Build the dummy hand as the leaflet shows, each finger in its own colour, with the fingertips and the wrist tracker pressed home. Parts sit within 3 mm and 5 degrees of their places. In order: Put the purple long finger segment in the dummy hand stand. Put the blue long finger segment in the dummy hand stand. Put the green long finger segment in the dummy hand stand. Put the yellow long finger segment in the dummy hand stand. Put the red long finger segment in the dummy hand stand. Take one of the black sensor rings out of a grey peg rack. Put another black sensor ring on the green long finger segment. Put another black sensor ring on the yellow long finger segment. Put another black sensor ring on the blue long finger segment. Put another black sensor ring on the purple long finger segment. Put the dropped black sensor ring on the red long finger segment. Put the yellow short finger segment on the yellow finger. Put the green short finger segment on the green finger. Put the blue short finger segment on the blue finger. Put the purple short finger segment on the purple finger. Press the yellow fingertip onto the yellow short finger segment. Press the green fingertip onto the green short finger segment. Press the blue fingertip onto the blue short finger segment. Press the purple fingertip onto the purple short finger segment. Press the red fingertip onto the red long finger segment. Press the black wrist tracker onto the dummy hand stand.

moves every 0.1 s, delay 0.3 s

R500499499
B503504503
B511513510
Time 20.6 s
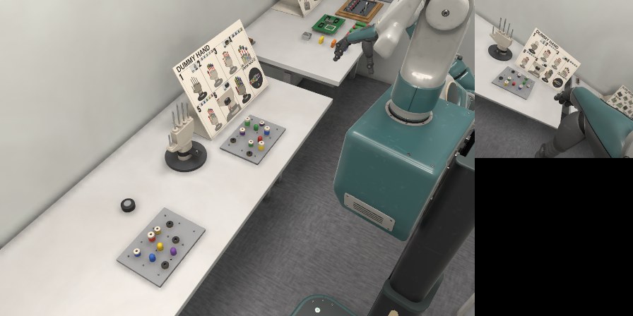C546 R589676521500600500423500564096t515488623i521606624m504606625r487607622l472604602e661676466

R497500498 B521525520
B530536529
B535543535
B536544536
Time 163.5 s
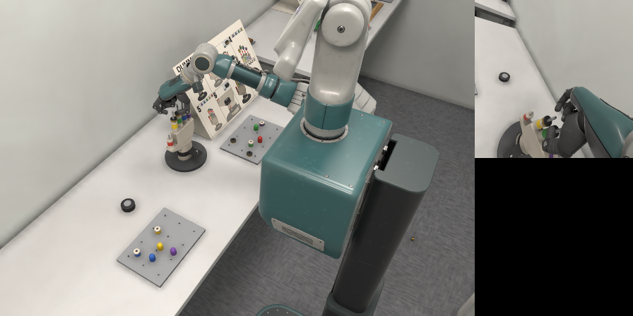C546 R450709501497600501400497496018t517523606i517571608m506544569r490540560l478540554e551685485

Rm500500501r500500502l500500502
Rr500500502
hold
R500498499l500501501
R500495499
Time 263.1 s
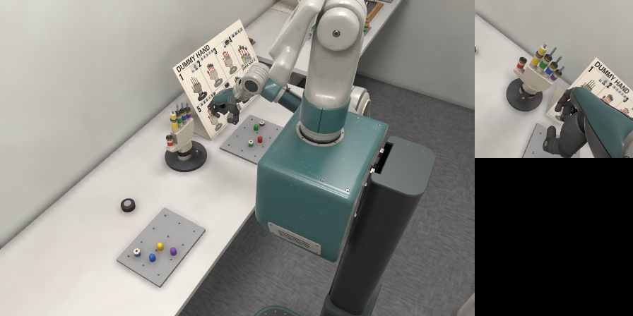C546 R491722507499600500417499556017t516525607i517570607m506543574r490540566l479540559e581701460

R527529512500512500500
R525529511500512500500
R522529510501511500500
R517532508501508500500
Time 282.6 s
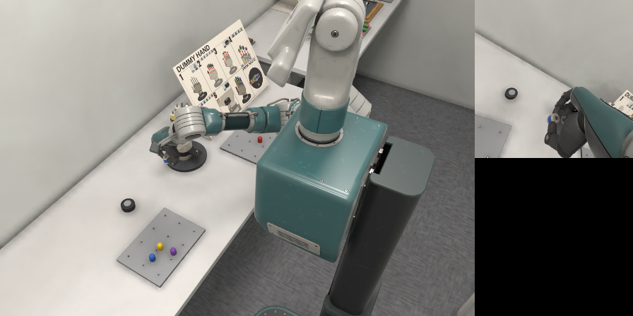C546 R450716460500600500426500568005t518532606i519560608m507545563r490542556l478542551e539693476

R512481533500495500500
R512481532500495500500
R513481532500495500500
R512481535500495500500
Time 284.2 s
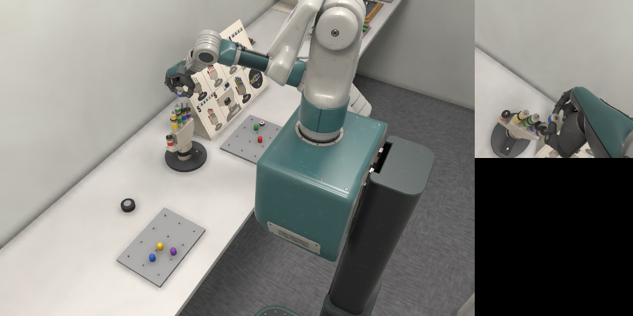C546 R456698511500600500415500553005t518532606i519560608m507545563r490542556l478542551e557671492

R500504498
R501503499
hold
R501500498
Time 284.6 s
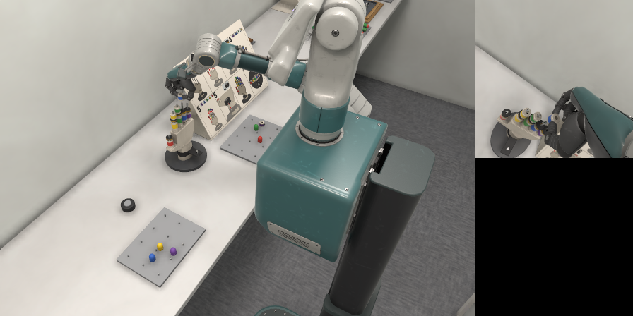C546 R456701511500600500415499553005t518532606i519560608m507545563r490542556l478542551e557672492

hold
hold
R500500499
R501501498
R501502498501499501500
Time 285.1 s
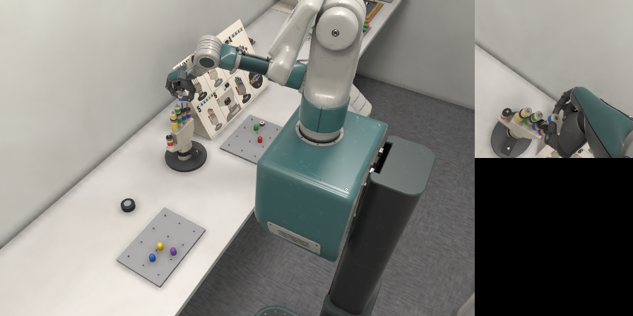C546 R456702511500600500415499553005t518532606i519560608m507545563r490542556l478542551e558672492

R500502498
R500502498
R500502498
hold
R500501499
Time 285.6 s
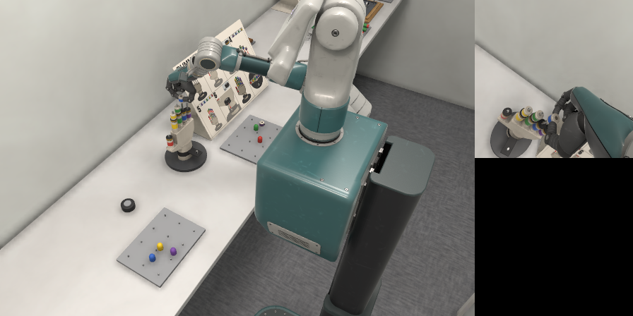C546 R456703511499600501415498552005t518532606i519560608m507545563r490542556l478542551e559673491

R501502499
hold
R501501498
R500501498
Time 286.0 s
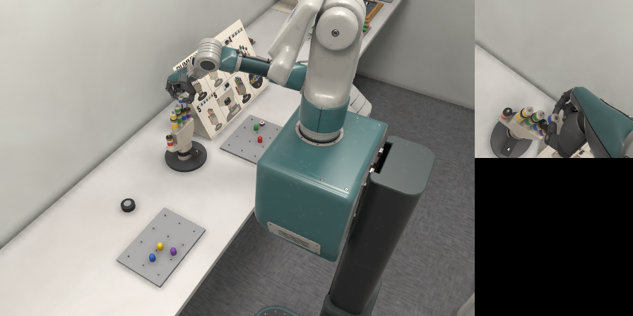C546 R456703511499600501415498552005t518532606i519560608m507545563r490542556l478542551e559673491

R500502498
R500503498
R500503498
R500503498
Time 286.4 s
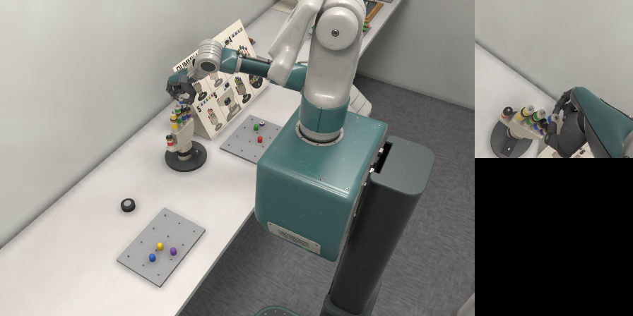C546 R456705511499600501415498552005t518532606i519560608m507545563r490542556l478542551e559673491

R500503498
R500503498
R500503498
R501503498
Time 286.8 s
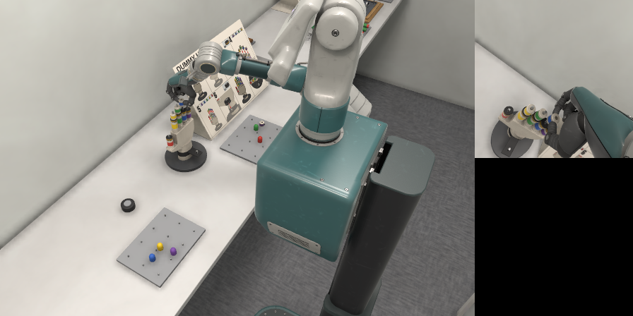C546 R456706511499600501415498552005t518532606i519560608m507545563r490542556l478542551e559674491

R501503498
R501503499
R501504499
R501503499
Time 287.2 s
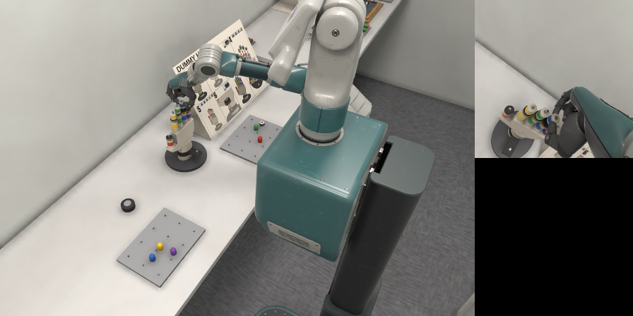C546 R456708511499600501415498552005t518532606i519560608m507545563r490542556l478542551e559674491

hold
R500500498
hold
hold
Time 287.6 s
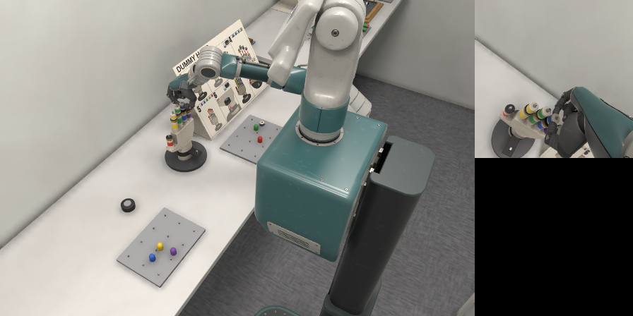C546 R456710511499600501415498552005t518532606i519560608m507545563r490542556l478542551e560675490

hold
Rt500501499i500497499
Rt500500499i500499500
Rt500499500i500501500
Rt500498500i500502500
Rt500497500i500502499
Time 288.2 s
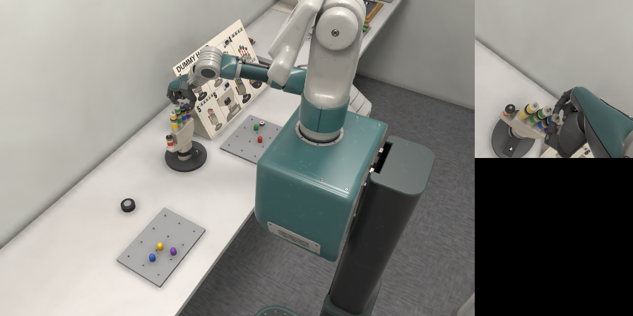C546 R456710511499600501415498552005t518532606i519560608m507545563r490542556l478542551e559675490

Rt500496501i500503500
Rt499493501i499508499m500499504r500499503l500499501
Rt499495500i499507500m500499506l501497503
Rm500500506r501498505l501498505
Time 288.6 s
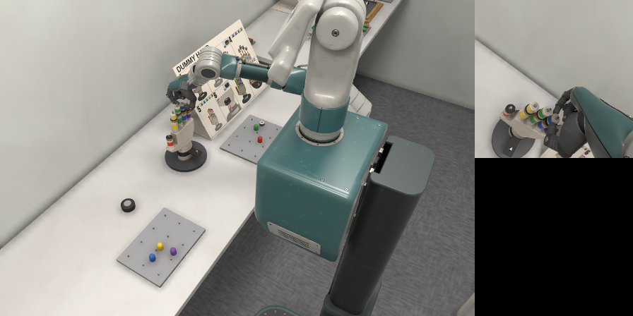C546 R456710511499600501415498552008t518530606i519562608m507545563r490542556l478542551e559675490

Rt500500499i499501500m499500506r500499506l500499503
Rm499500505l500500502
Rm500499504r500501503l500500502
Rr500500502
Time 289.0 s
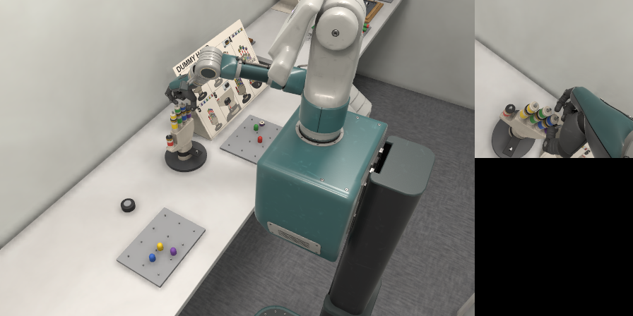C546 R456710511499600501415498552018t517524607i518569608m507544569r490540561l479539555e559675490

Rm500500501r500500502l500500502
Rl500500502
R501498499
R501495499
R500489499
R500483498
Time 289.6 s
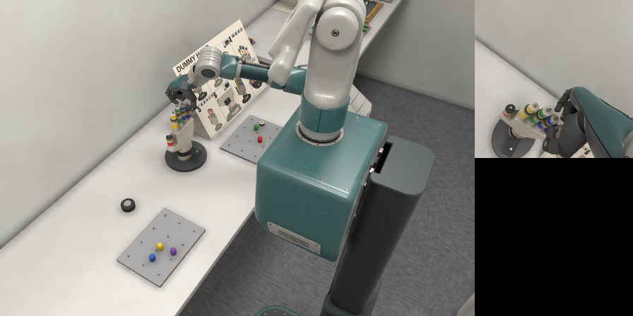C546 R456710511499600501415498552017t517524606i517569608m506544574r490540566l478539558e559675490

R506479497500501500500e504489505
R515479495500503500500
R526485494500505499500
R534495493499507499500
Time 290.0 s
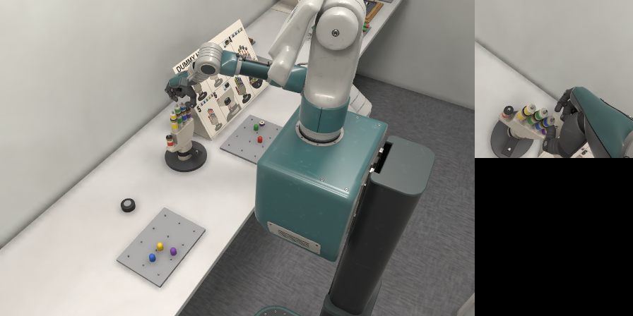C546 R456706511499600501415498552017t517524606i517569608m506544574r490540566l478539559e559674491

R538504495499508500500
R539511499499509500500
R535515505500508500500
R529518512500507500500
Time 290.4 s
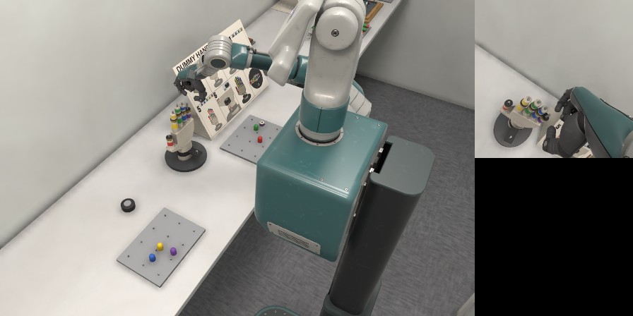C546 R466700509499600501419499558017t517524606i517569608m506544574r490540566l478539559e568668492

R526521517500507499500
R526523519500507499500
R527523520500506500500
R527522520500506500500
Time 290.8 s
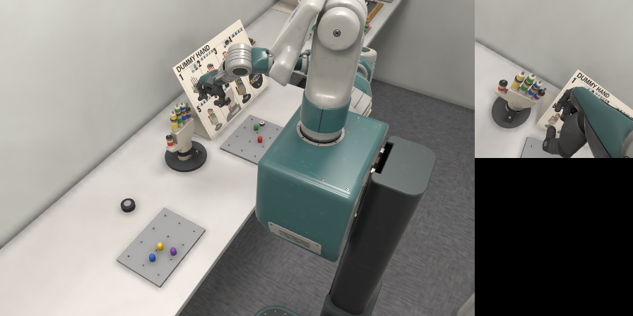C546 R480705511499600501425499567017t517524606i517569608m506544574r490540566l478539559e583658491

R527522521500507500500
R526524520500507500500
R526524519500506500500
R526524518500506500500
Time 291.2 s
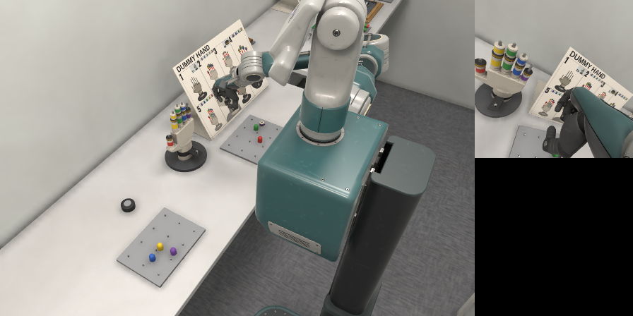C546 R492716521499600500433499574017t517524606i517569608m506544574r490540566l478539559e589649491

R526524519501507500500
R526523520501507500500
R526523519500507500500
R526523519500507500500
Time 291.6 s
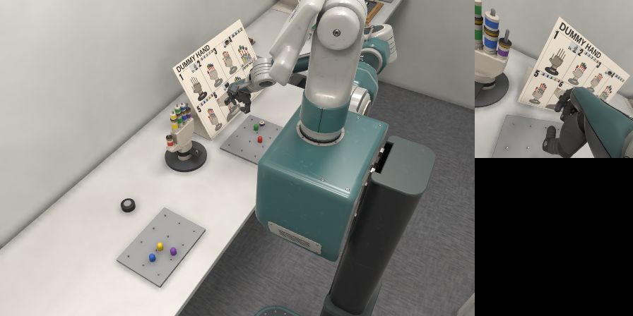C546 R503727530499600500440500580017t517524606i517569608m506544574r490540566l478539559e591644491

R525524518501506500500
R525524519501506500500
R523527517500506500500
R517530513500505500500
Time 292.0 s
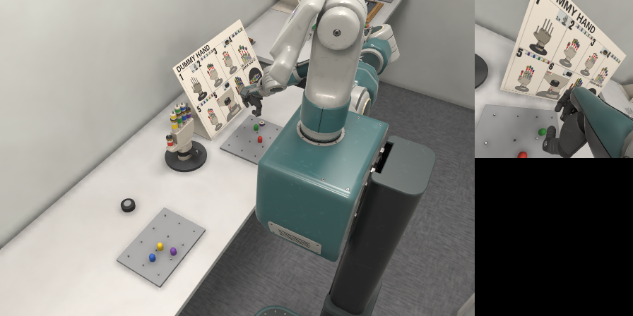C546 R514737539499600500449500586017t517524606i517569608m506544574r490540566l478539559e592645490

R510530508
R505527503501502499500
R502521501
R501516499
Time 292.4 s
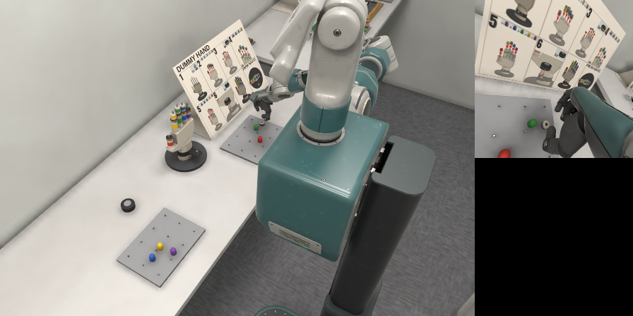C546 R523749547499600500456500590017t517524606i517569608m506544574r490540566l478539559e592653488

R500510499
R501507498
R501505498
hold
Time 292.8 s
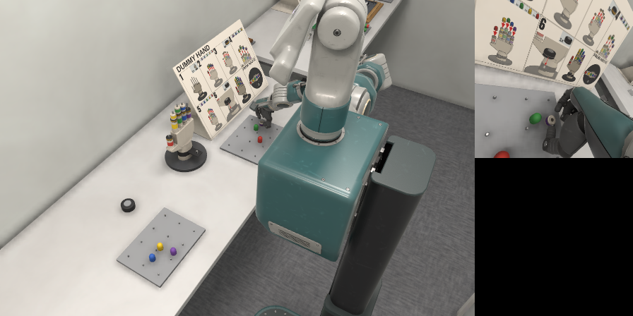C546 R524759548500600500458500591017t517524606i517569608m506544574r490540566l478539559e591663486

hold
hold
Rt501505500i501495500
hold
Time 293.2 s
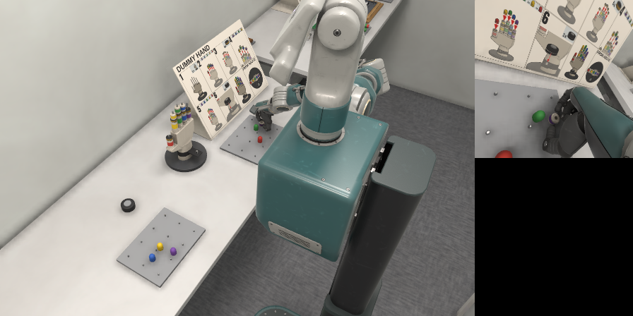C546 R524762548500600500458500591017t517524606i517569608m506544574r490540566l478539559e590666485

Rt500504500i500495500
Rt500502500i500495500
Ri501495500
Rt500502500i501495500
Rt500503500i501495500
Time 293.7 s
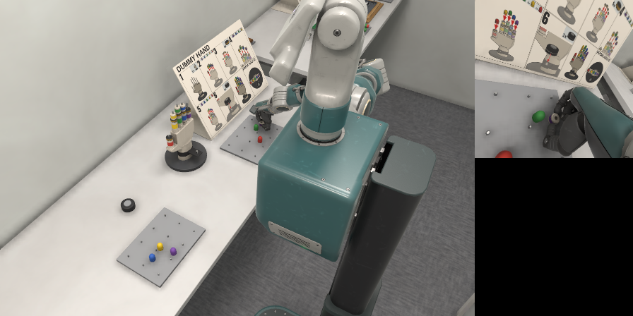C546 R524762548500600501458499591011t518528606i518565608m506544574r490540566l478539559e590666485

Ri500497500
Rt500501499i500498498r500500499
Rt500503498i500496497m500500497r500500497l501500498
hold
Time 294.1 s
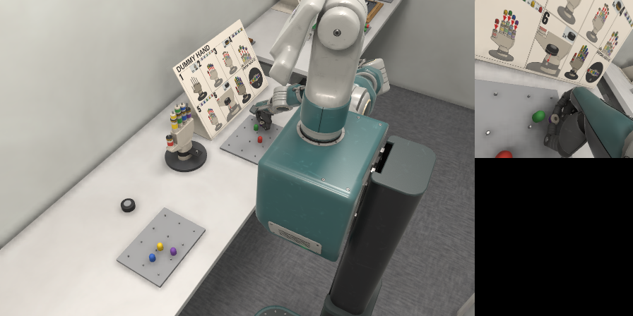C546 R524762548500600501458499591006t518530607i519560608m506544574r490540566l478539559e590666485

Rt501504498i501495498m500500497r500500497l501501497
Rt500504498m500500497r500500497
R501498499m500500497r500500497l500500498
R501495498m500500497r500500497l500500498
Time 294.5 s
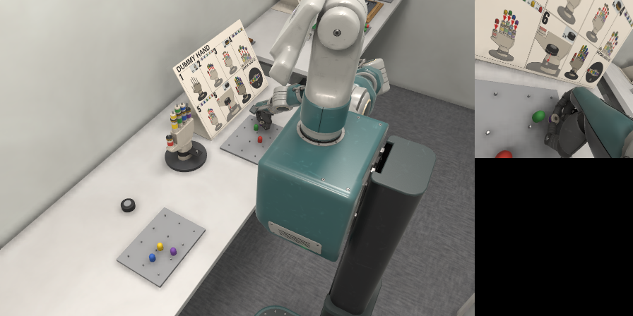C546 R524762548500600501458499591005t518531606i518560608m506544572r490540564l479539558e590666485

R501491498
R501487499m500500497r500501497l500501498e501486505
R500481499
R498475498500499500500
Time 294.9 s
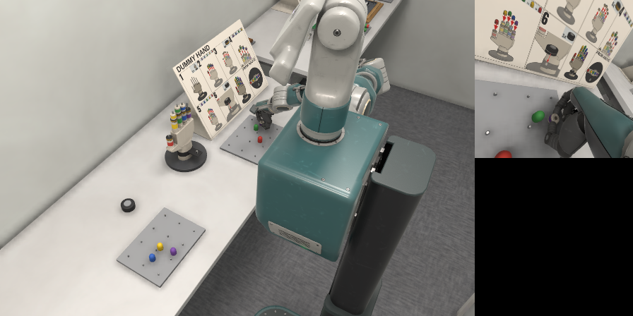C546 R524761548500600500458499591004t518532606i518560608m506544568r490540561l479540555e591665485

R495472495500498500500m500501497r500501498l500501498
R490468491500497500500
R485468486499495500500
R480471482499492500500r500501499
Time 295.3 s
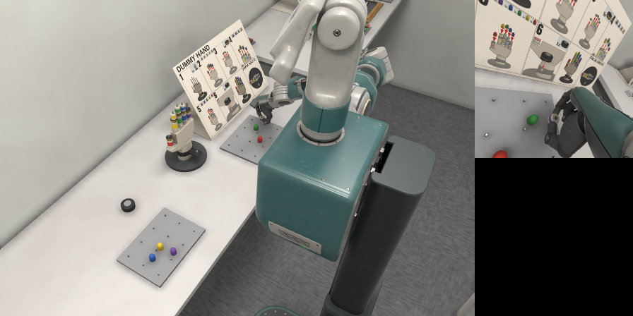C546 R524754548500600501457499590004t518532606i518560608m506544565r490541558l479541553e592657488

R476474480500491500500
R475474480500491500500
R474474480499491501500
R474476480499491501500
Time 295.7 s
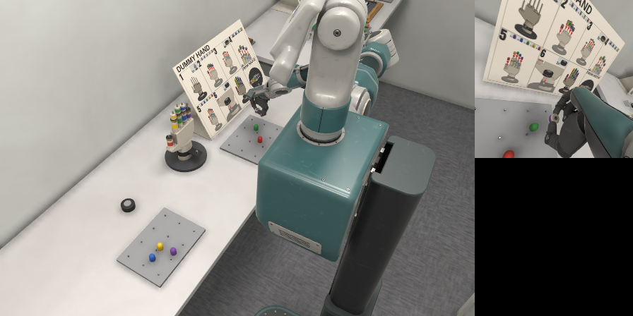C546 R518741543500600500451500587005t518532606i518560608m506545563r490542556l478542551e592646490

R473477479500491500500
R472477479500491500500
R472477478500490500500
R473476478499490500500
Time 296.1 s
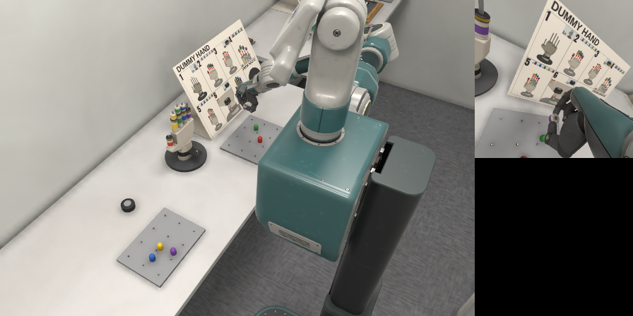C546 R507730535499600500440500580005t518532606i518560608m506545563r490542556l478542551e591643491

R473476478499491500500
R472475478500491500500
R472476478500491501500
R474476480499491501500
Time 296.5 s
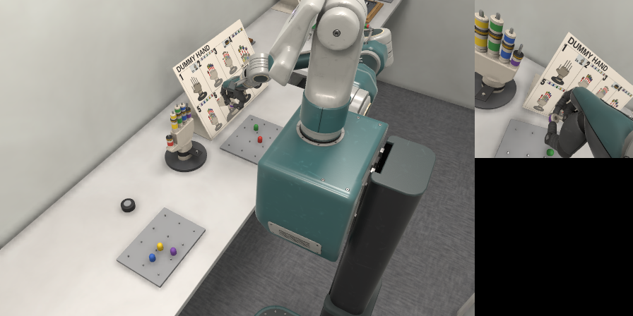C546 R495721526500600499429500570005t518532606i518560608m506545563r490542556l478542551e590647491

R473478482499492500500
R470479485500492500500
R467483490500494500500
R466487497500497500500
